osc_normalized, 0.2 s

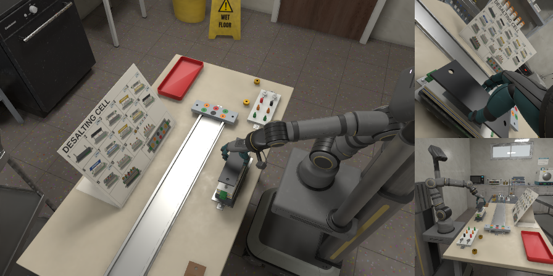R 341 189 126, 0 0 -100, 100 0 0, 52, tips 10 4 104, 17 68 105, 4 69 105. Base. Camera 189 754 1033, 24 -54 -80, -92 -40 0

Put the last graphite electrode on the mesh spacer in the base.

[-0.001, 0.002, -0.018, -0.016, 0.003, -0.030, 0.08, 0.000, 0.000, 0.000, 0.000, 0.000, 0.000, 0.000, 0.000, 0.000, 0.000, 0.000, 0.000]
